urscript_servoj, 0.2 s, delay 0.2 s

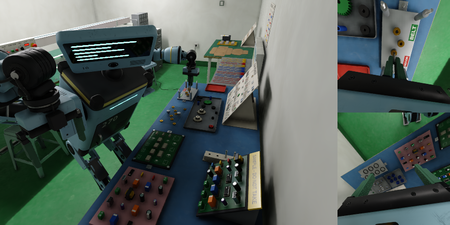R joints 29 123 32 104 130 -105 30, 379 -395 345, 0 0 -100, 0 100 0, 110. L joints 114 133 -84 105 -84 88 -109, 129 686 81, 0 -1 -100, -99 -17 0, 6. Torso joints 330. Base. Camera 843 -562 682, -51 69 -51, 81 58 -2
servoj([0.5062, 2.1531, 0.5611, 1.8119, 2.2750, -1.8252, 0.5230]) # right
rq_move(0) # right
servoj([1.9819, 2.3293, -1.4666, 1.8287, -1.4662, 1.5392, -1.8974]) # left
rq_move(240) # left
set_torso([0.330])
set_base([0.000, 0.000, 0.0000])

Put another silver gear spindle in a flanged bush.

servoj([1.9849, 2.3289, -1.4948, 1.8310, -1.4748, 1.5142, -1.8975]) # left
rq_move(255) # left
set_base([0.000, 0.000, 0.0001])
